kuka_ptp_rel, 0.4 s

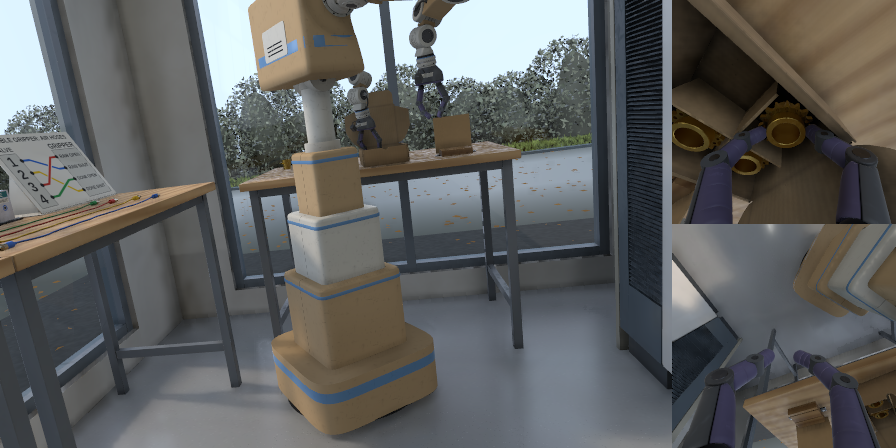R joints 77 56 -97 136 -77 -25 52, 268 -291 995, 13 7 -99, -43 90 0, 21, tips 0 -19 146, 0 19 147. L joints 75 21 -122 100 -56 -32 95, 341 211 874, 20 6 -98, -31 95 0, 44, tips 0 33 146, 0 -28 146. Torso joints 662. Base. Camera -781 -1536 1004, 45 87 -20, 87 -48 -13

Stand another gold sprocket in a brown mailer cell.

R: PTP_REL {A1 0.10, A2 0.01, A3 0.03, A4 0.08, A5 -0.08, A6 0.10, A7 0.10}
R: GRIP(22.0)
L: PTP_REL {A1 1.86, A2 -0.06, A3 -0.54, A4 2.20, A5 -1.04, A6 0.51, A7 2.28}
L: GRIP(48.9)
L: SET_thumb({thumb_x 0.0, thumb_y -0.2, thumb_z 0.1})
L: SET_index({index_x 0.0, index_y -2.9, index_z -0.1})
